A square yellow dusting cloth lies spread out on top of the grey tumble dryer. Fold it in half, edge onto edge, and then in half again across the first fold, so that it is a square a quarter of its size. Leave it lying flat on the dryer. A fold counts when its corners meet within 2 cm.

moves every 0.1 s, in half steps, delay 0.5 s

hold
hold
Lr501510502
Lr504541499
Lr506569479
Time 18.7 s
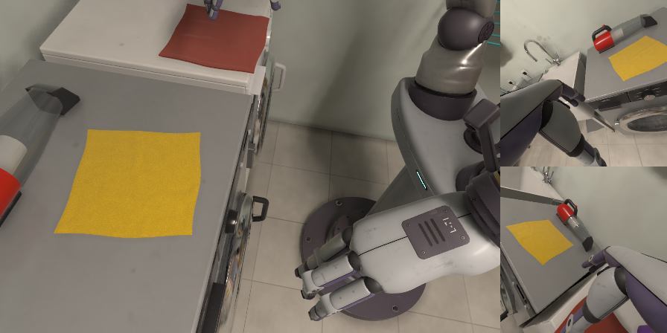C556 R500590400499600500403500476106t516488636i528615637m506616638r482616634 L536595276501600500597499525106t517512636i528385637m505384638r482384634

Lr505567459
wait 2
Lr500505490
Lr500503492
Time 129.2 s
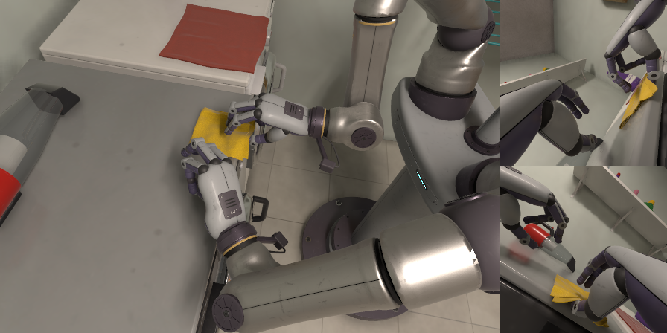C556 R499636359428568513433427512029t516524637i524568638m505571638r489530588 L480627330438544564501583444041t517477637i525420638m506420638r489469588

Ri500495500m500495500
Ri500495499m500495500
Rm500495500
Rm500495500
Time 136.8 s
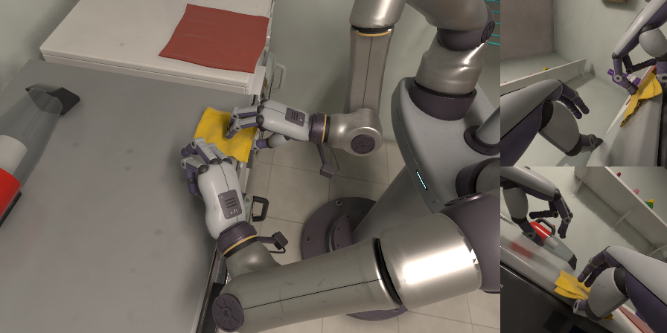C556 R501642359428568513433427512032t516527637i525576638m505575638r489531588 L480627330438544564501583444041t517477637i525420638m505420638r489469588

R502480500
R500476500
R500474500
R500474500
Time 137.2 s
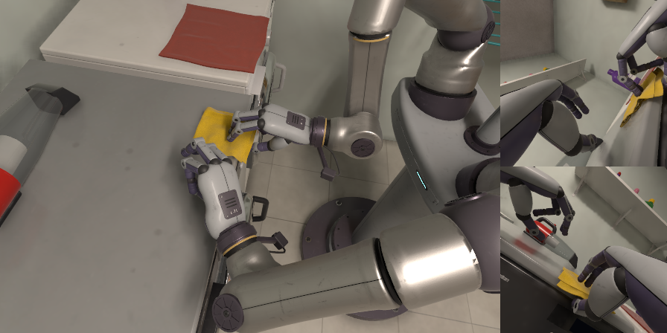C556 R502643358428568513433427512032t516527637i525576638m505575638r489531588 L480627330438544564501583444041t517477637i525420638m505420638r489469588

R498474500
R498480500
R498486500
R498492500
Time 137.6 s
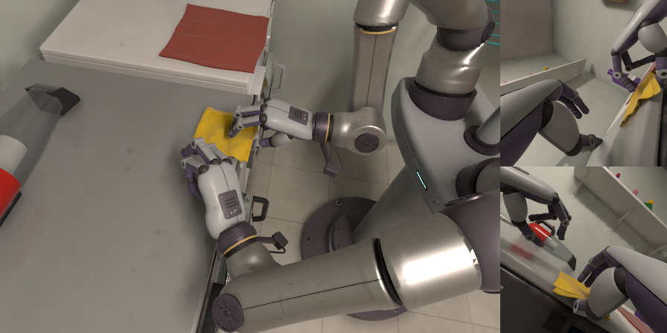C556 R502638358428568513433427512032t516527637i525576638m505575638r489531588 L480627330438544564501583444041t517477637i525420638m505420638r489469588

hold
hold
Rt500502500i500498500m500497500
Rt500505500i500496500m500495500
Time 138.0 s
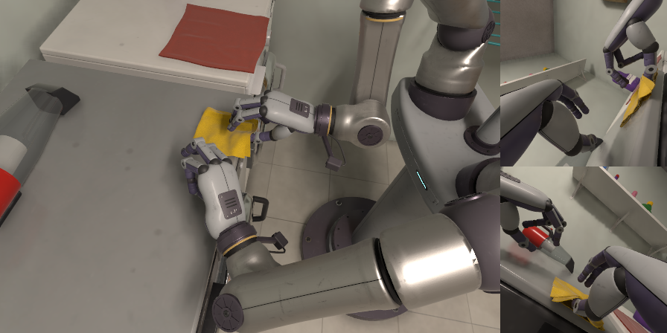C556 R502634358428568513433427512032t516527637i525576638m506575638r489531588 L480627330438544564501583444041t517477637i525420638m505420638r489469588

Ri500496500m500495500
Rt500504500i500496500m500495500
Rt500503500i500496500m500495500
Rt500503500i500496500m500495500
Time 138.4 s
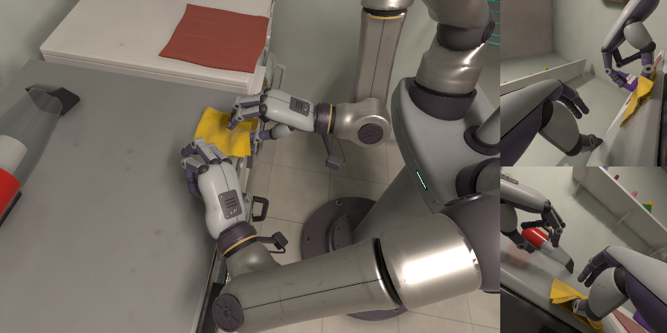C556 R501633358428568513433427512031t516528637i525575638m505575638r489531588 L480627330438544564501583444041t517477637i525420638m506420638r489469588

Rt500504500i500496500m500495500
Rt500504500i500496500m500495500
Rt500504500i500496500m500495500
Rt500504500i500495500m500495500
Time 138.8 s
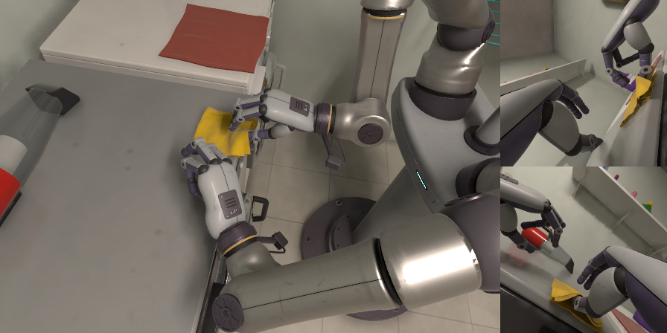C556 R501633358428568513433427512020t516533637i524570638m506568638r489531588 L480627330438544564501583444041t517477637i525420638m505420638r489469588

Rt500504500i500495500m500495500
Rt500504500i500495500m500495500
Rt500504500i500495500m500495500
Rt500504500i500495500m500495500
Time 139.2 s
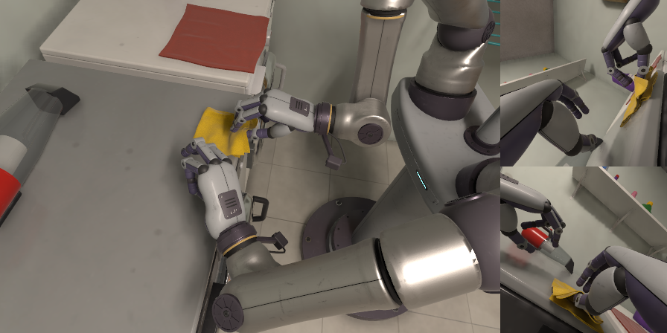C556 R501633358428568513433427512011t516537637i524565638m506562638r489531588 L480627330438544564501583444041t517477637i525420638m505420638r489469588

Rt500505500i500495500
Rt500507500i500495499
Rt501511497i500494498m500494497r500500499
Rt503527489i499485494m500487492r500499496
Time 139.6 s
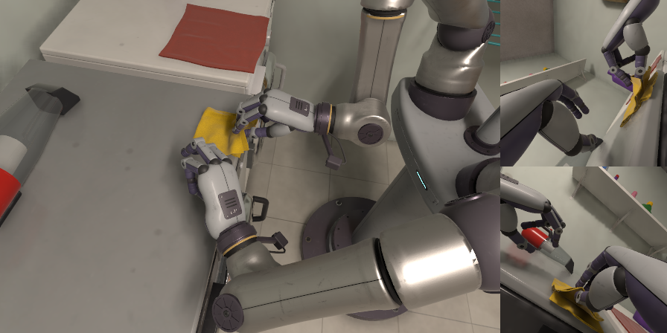C556 R501633358428568513433427512000t517541637i523559638m506556638r489531588 L480627330438544564501583444041t517477637i525420638m505420638r489469588

Rt505539480i498478490m500480487r500498495
Rt505542477i498476489m500479486r500499495
Rr500499495
Rr500499495
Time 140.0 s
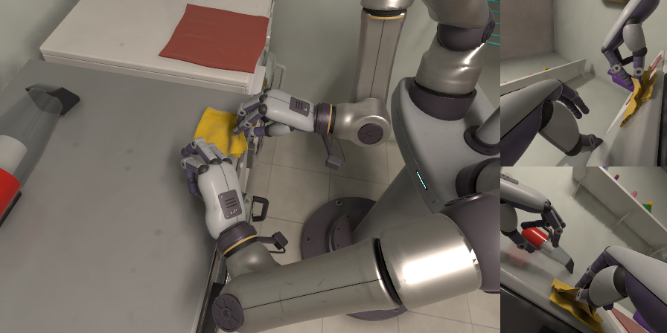C556 R501633358428568513433427512000t516542638i523557639m506555639r489531588 L480627330438544564501583444041t517477637i525420638m505420638r489469588

Rr500499495
Rr500499495
Rr500499495
Rr500500495
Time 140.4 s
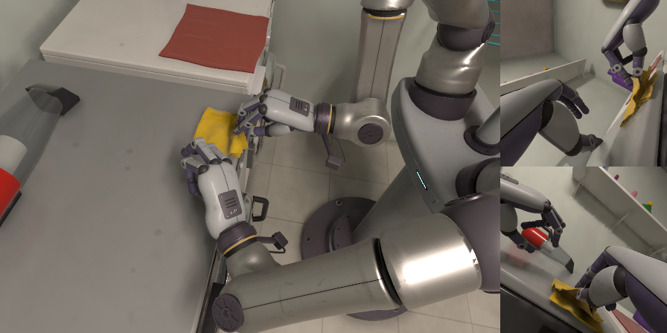C556 R501633358428568513433427512000t517543638i523556638m505553638r489529582 L480627330438544564501583444041t517477637i525420638m506420638r489469588

Rr500500496
Rr500500497
hold
hold
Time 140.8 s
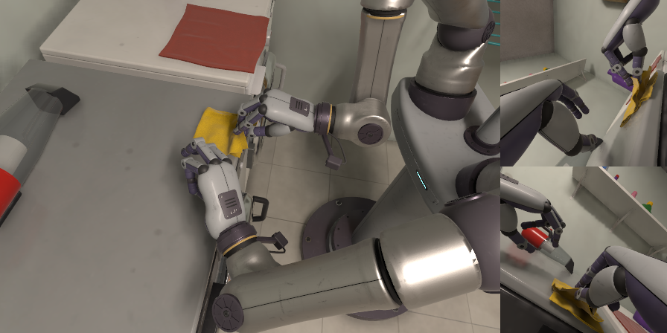C556 R501633358428568513433427512000t517543637i523556638m506553638r489528575 L480627330438544564501583444041t517477637i525420638m505420638r489469588

hold
hold
hold
hold
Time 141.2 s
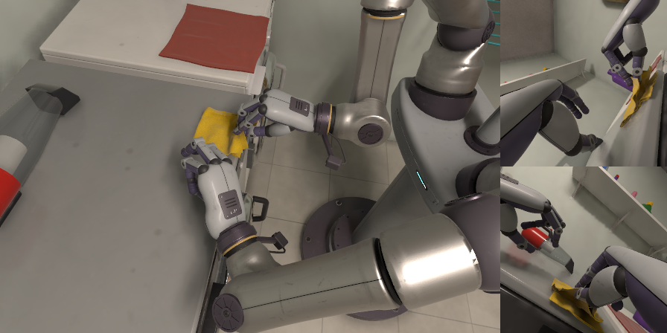C556 R501633358428568513433427512000t517544637i523556638m505553638r489528571 L480627330438544564501583444041t517477637i525420638m506420638r489469588

hold
hold
hold
hold
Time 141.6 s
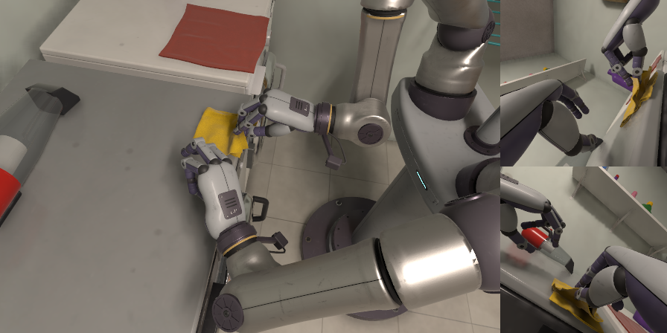C556 R501633358428568513433427512000t517544637i523556638m505553638r489528571 L480627330438544564501583444041t517477637i525420638m506420638r489469588

hold
hold
hold
hold
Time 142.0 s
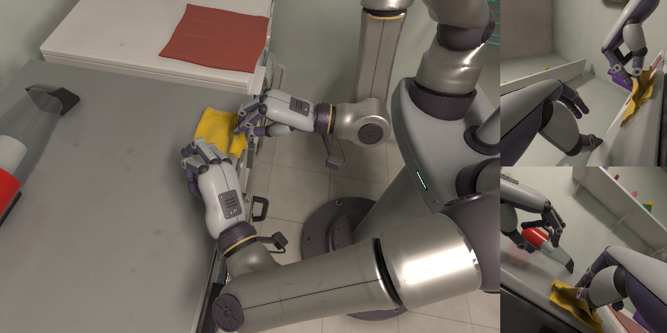C556 R501633358428568513433427512000t517544637i523556638m506553638r489528571 L480627330438544564501583444041t517477637i525420638m505420638r489469588

hold
hold
hold
hold
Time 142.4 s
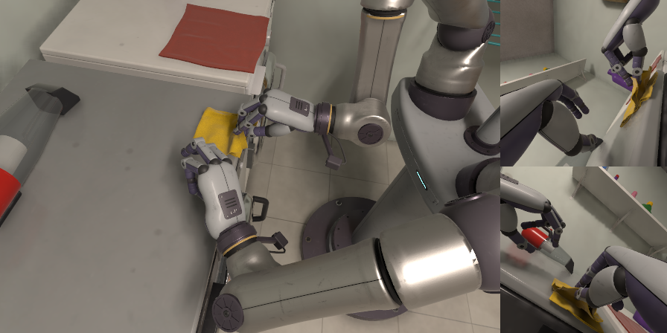C556 R501633358428568513433427512000t517544637i523556638m506552638r489528571 L480627330438544564501583444041t517477637i525420638m506420638r489469588

hold
hold
hold
hold
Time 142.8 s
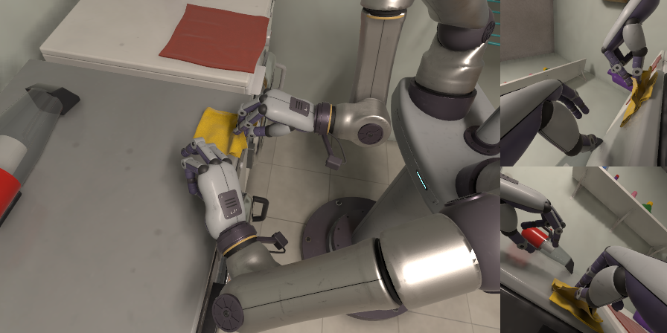C556 R501633358428568513433427512000t517544637i523556638m505552638r489528571 L480627330438544564501583444041t517477637i525420638m505420638r489469588

hold
hold
hold
hold
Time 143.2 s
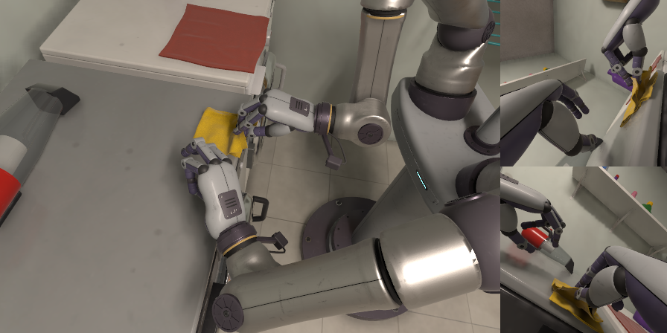C556 R501633358428568513433427512000t517544637i523556638m505552638r489528571 L480627330438544564501583444041t517477637i525420638m505420638r489469588

hold
hold
hold
hold
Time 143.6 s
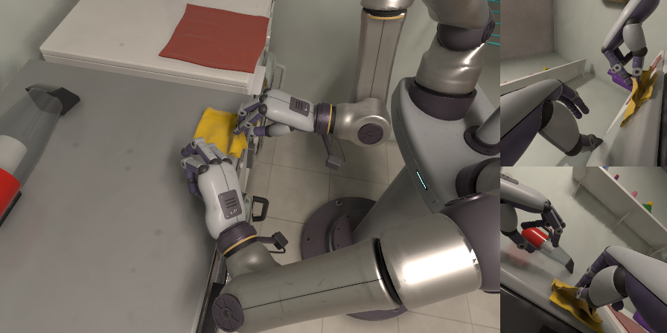C556 R501633358428568513433427512000t518544637i523556638m506552638r489528571 L480627330438544564501583444041t517477637i525420638m505420638r489469588

hold
hold
hold
hold
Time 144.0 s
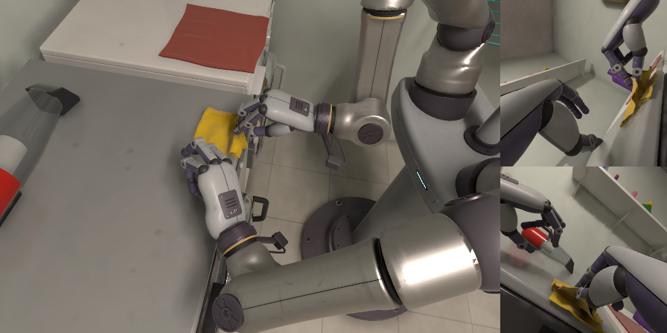C556 R501633358428568513433427512000t518544637i523556638m506552638r489528571 L480627330438544564501583444041t517477637i525420638m505420638r489469588

hold
hold
hold
hold
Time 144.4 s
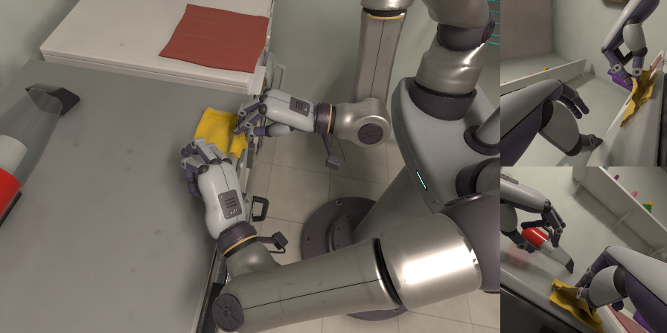C556 R501633358428568513433427512000t518544637i523556638m505552638r489528571 L480627330438544564501583444041t517477637i525420638m506420638r489469588

hold
hold
hold
hold
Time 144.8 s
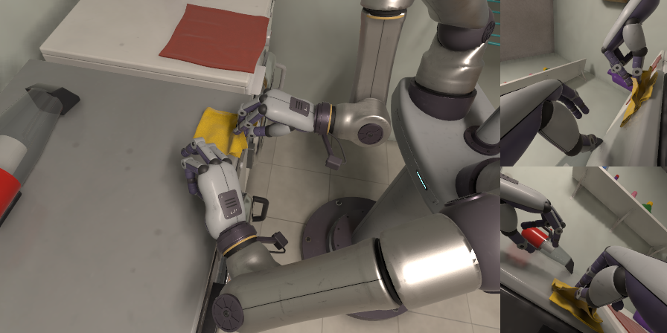C556 R501633358428568513433427512000t518544637i523556638m506552638r489528571 L480627330438544564501583444041t517477637i525420638m505420638r489469588

hold
hold
hold
hold
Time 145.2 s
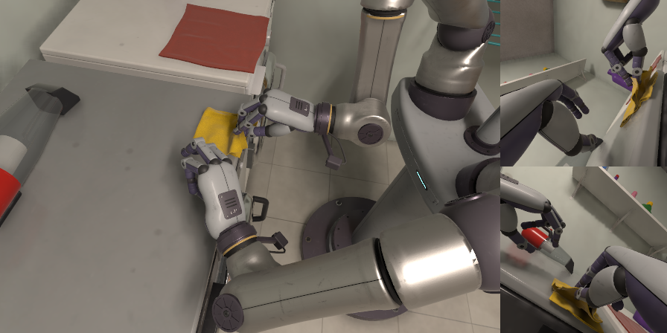C556 R501633358428568513433427512000t518544637i523556639m505552638r489528571 L480627330438544564501583444041t517477637i525420638m506420638r489469588

hold
hold
hold
hold
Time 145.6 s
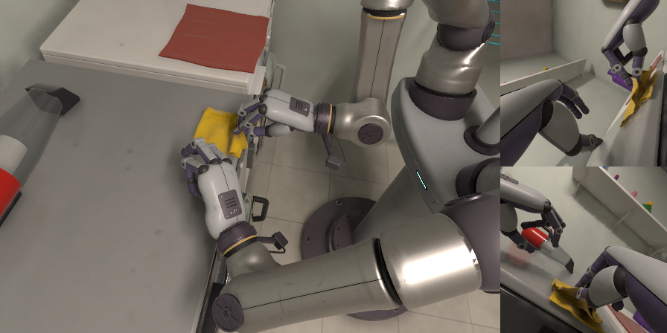C556 R501633358428568513433427512000t518544637i523556639m505552638r489528571 L480627330438544564501583444041t517477637i525420638m505420638r489469588

hold
hold
hold
hold
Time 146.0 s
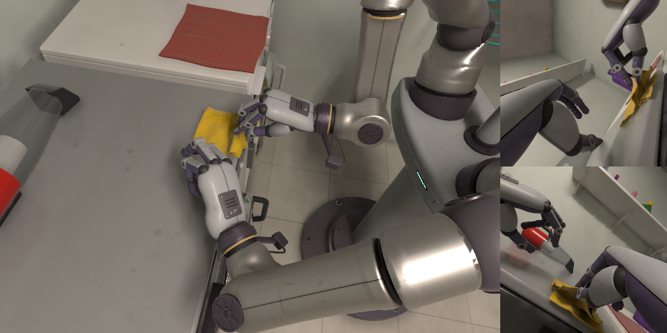C556 R501633358428568513433427512000t518544637i523556639m506552638r489528571 L480627330438544564501583444041t517477637i525420638m506420638r489469588

hold
hold
hold
hold
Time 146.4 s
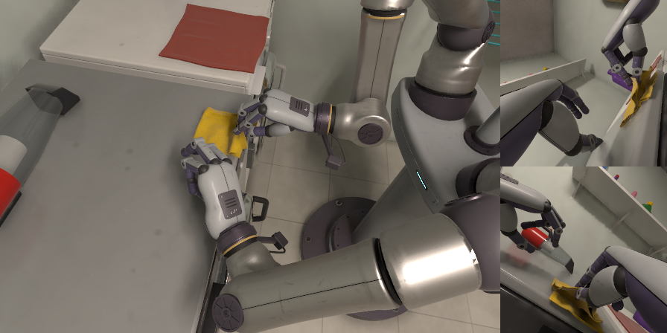C556 R501633358428568513433427512000t518544637i523556639m506552638r489528571 L480627330438544564501583444041t517477637i525420638m505420638r489469588

hold
hold
hold
hold
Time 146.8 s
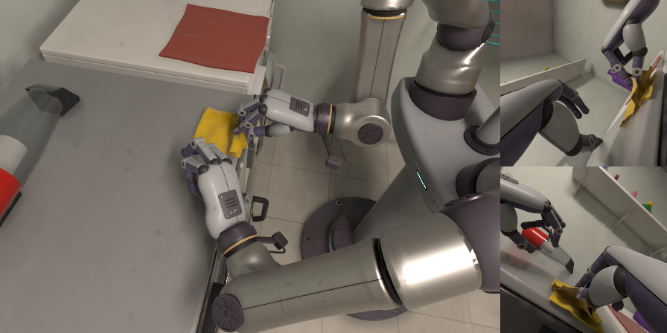C556 R501633358428568513433427512000t518544637i523556639m505552638r489528571 L480627330438544564501583444041t517477637i525420638m506420638r489469588

hold
hold
hold
hold
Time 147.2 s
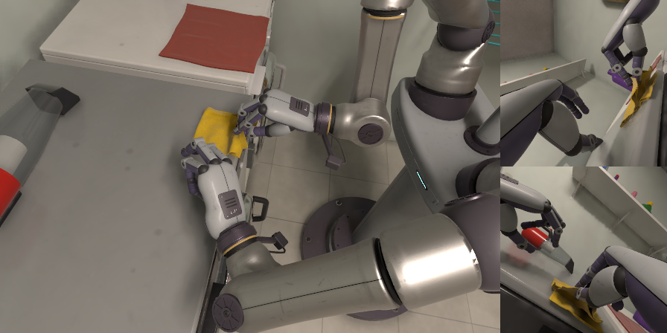C556 R501633358428568513433427512000t518544637i523556639m505552638r489528571 L480627330438544564501583444041t517477637i525420638m505420638r489469588

hold
hold
hold
hold
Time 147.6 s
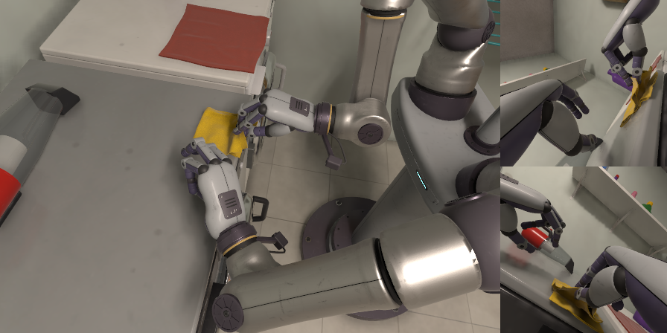C556 R501633358428568513433427512000t518544637i523556639m505552638r489528571 L480627330438544564501583444041t517477637i525420638m505420638r489469588

hold
hold
hold
hold
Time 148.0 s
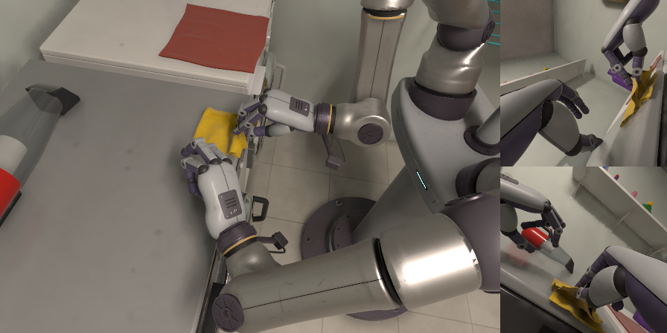C556 R501633358428568513433427512000t518544637i523556639m505552638r489528571 L480627330438544564501583444041t517477637i525420638m506420638r489469588

hold
hold
hold
hold
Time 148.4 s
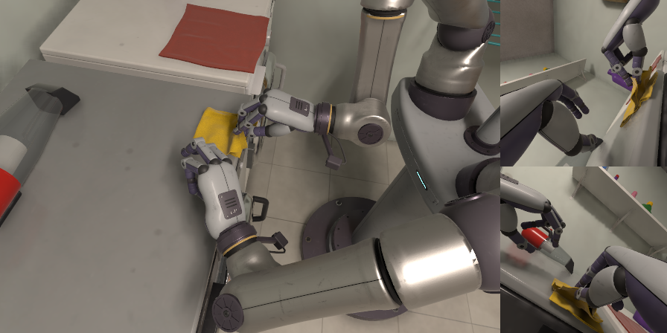C556 R501633358428568513433427512000t518544637i523556639m506552638r489528571 L480627330438544564501583444041t517477637i525420638m506420638r489469588

hold
hold
hold
hold
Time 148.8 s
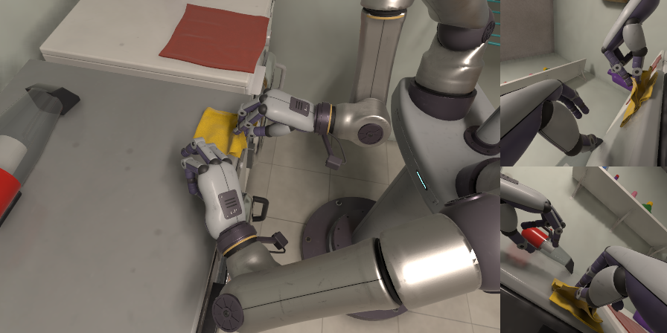C556 R501633358428568513433427512000t518544637i523556639m505552638r489528571 L480627330438544564501583444041t517477637i525420638m505420638r489469588

hold
hold
hold
hold
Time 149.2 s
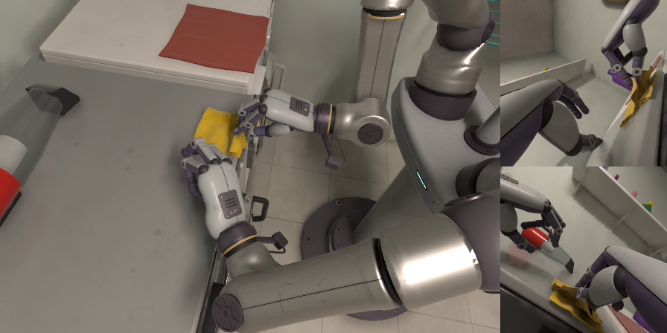C556 R501633358428568513433427512000t518544637i523557639m505552638r489528571 L480627330438544564501583444041t517477637i525420638m505420638r489469588

hold
hold
hold
hold
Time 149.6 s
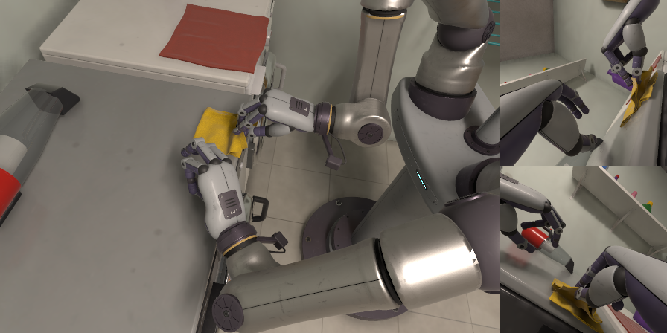C556 R501633358428568513433427512000t518544637i523557639m505552638r489528571 L480627330438544564501583444041t517477637i525420638m506420638r489469588

hold
hold
hold
hold
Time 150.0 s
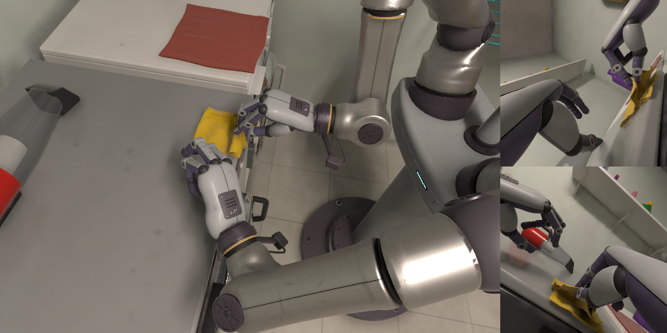C556 R501633358428568513433427512000t518544637i523557639m505552638r489528571 L480627330438544564501583444041t517477637i525420638m505420638r489469588

hold
hold
hold
hold
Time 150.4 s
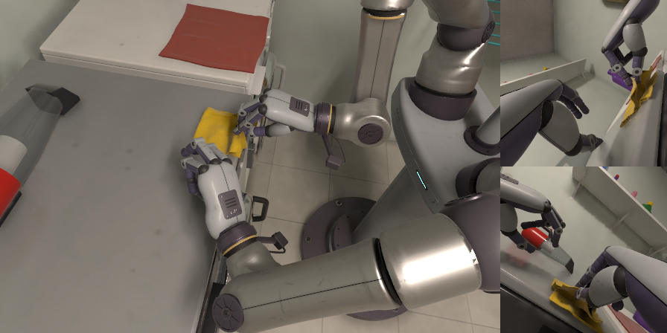C556 R501633358428568513433427512000t518544637i523557639m505552638r489528571 L480627330438544564501583444041t517477637i525420638m506420638r489469588

hold
hold
hold
hold
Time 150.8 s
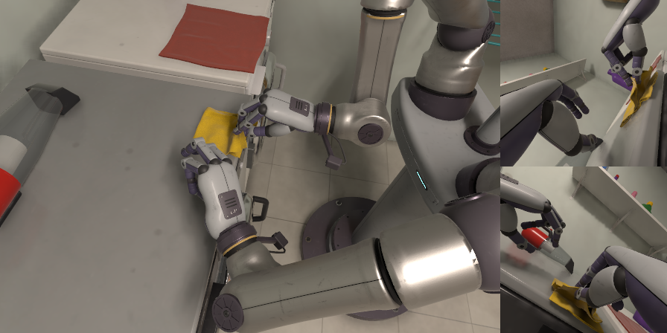C556 R501633358428568513433427512000t518544637i523557639m506552638r489528571 L480627330438544564501583444041t517477637i525420638m506420638r489469588

hold
hold
hold
hold
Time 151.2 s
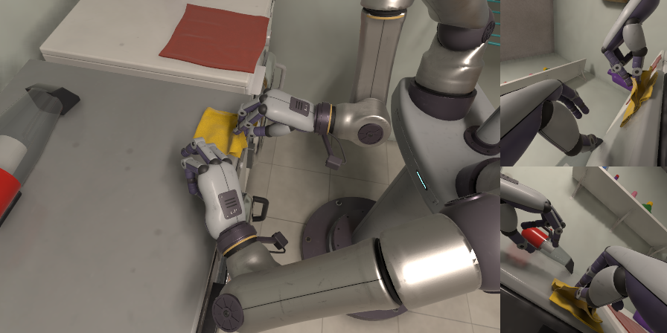C556 R501633358428568513433427512000t518544637i523557639m505552638r489528571 L480627330438544564501583444041t517477637i525420638m506420638r489469588

hold
hold
hold
hold
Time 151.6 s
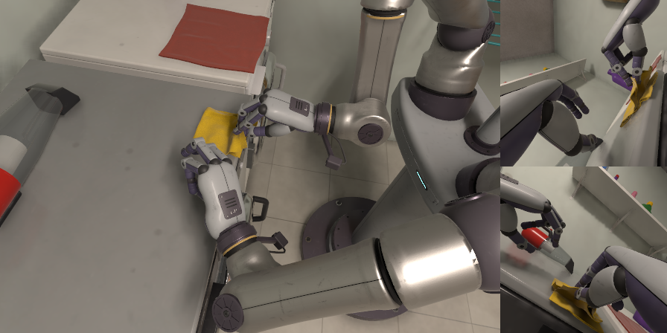C556 R501633358428568513433427512000t518544637i523557639m505552638r489528571 L480627330438544564501583444041t517477637i525420638m506420638r489469588

hold
hold
hold
hold
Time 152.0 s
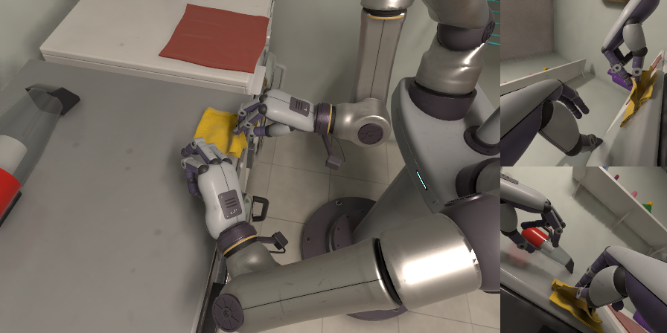C556 R501633358428568513433427512000t518544637i523557639m506552638r489528571 L480627330438544564501583444041t517477637i525420638m505420638r489469588

hold
hold
hold
hold
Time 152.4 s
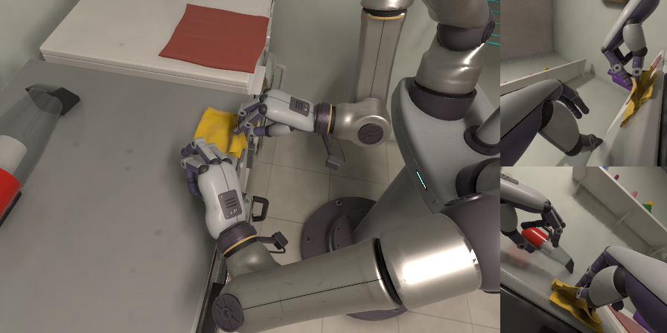C556 R501633358428568513433427512000t518544637i523557639m505552638r489528571 L480627330438544564501583444041t517477637i525420638m506420638r489469588

hold
hold
hold
hold
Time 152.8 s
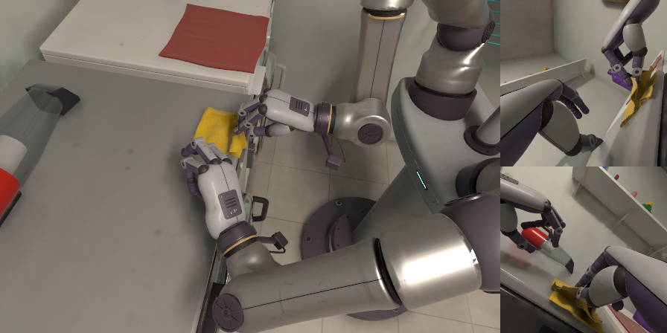C556 R501633358428568513433427512000t518544637i523557639m505552638r489528571 L480627330438544564501583444041t517477637i525420638m506420638r489469588

hold
hold
hold
hold
